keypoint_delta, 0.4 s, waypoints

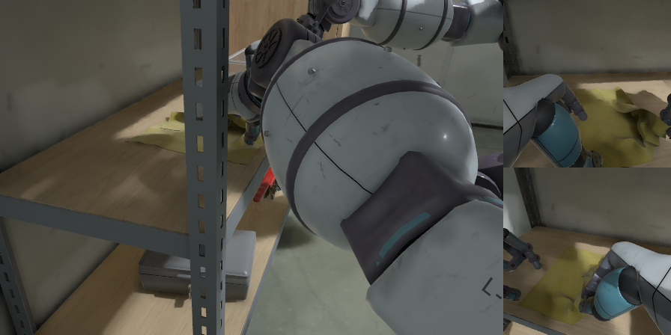R 30 234 767, -12 88 -47, -97 1 26, 0, tips 21 50 154, 25 67 156, 9 56 78. L -33 251 625, 8 80 59, 97 6 -22, 38, tips 21 -18 153, 21 -98 155, 9 -54 93. Camera 757, 2 45 89, 100 -4 0

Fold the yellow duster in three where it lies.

R495479522502488481493488481t502517494i503481493m500500500 L500500500504500499496500501t500500500i500500500m500500500
